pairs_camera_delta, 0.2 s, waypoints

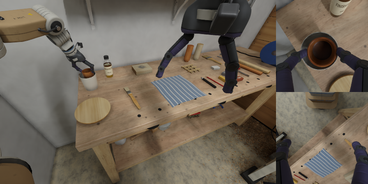R 122 -29 255, 0 77 64, -91 -26 31, 126, tips 0 -74 146, 0 74 147. L -308 -128 671, 10 45 89, 99 8 -15, 56, tips 0 37 146, 0 -36 147. Camera 459, 0 -77 -64

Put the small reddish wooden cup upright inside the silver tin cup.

R: position x=+0 y=+0 z=+0 rotation rx=+0.1 ry=+0.0 rz=+0.0 | L: position x=-2 y=+11 z=+9 rotation rx=+0.2 ry=+0.0 rz=-0.1 grip=-15 thumb thumb_x=+0 thumb_y=-6 thumb_z=-1 index index_x=+0 index_y=+8 index_z=-1
